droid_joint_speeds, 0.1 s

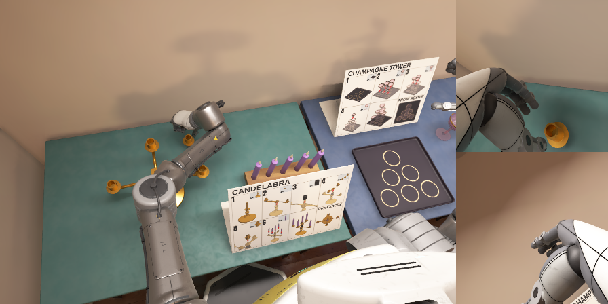R joints -17 37 80 117 -84 62 -137, 316 -593 558, 86 50 -12, 51 -80 30, 104, tips 9 -10 133, 25 112 135, 7 113 135, -11 113 131. L joints 71 6 -84 57 40 -79 108, 748 -52 111, -1 -1 -100, -85 -53 2, 45, tips 14 -20 134, 26 -81 136, 7 -82 135, -11 -44 72. Torso joints 856. Base. Camera 185 171 1123, 36 -28 -89, -50 -86 7

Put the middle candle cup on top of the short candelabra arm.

[0.00, 0.00, 0.00, 0.01, 0.00, 0.00, 0.01, 0.00, 0.000, 0.000, 0.000, 0.000, 0.000, 0.000, 0.000, 0.000, 0.000, 0.000, 0.000, 0.000, -0.03, -0.28, -0.03, -0.50, 0.01, -0.01, 0.16, 0.56, 0.000, 0.000, 0.000, 0.000, 0.000, 0.000, 0.000, 0.000, 0.000, 0.000, 0.000, 0.000, 0.000, 0.000, 0.000, 0.00]
